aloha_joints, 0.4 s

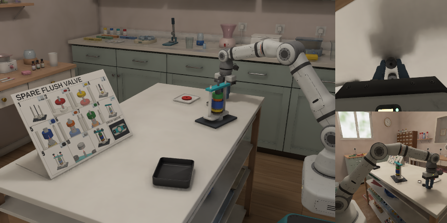R joints 30 36 70 0 74 -97, 607 -316 26, 0 0 -100, -92 39 0, 29. Torso joints 245. Base. Camera 261 1426 597, 34 -87 -35, -93 -36 0
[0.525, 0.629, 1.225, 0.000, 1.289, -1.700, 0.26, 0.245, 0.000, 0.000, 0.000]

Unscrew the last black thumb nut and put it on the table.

[0.526, 0.631, 1.229, 0.000, 1.283, -1.692, 0.17, 0.245, 0.000, 0.000, 0.000]
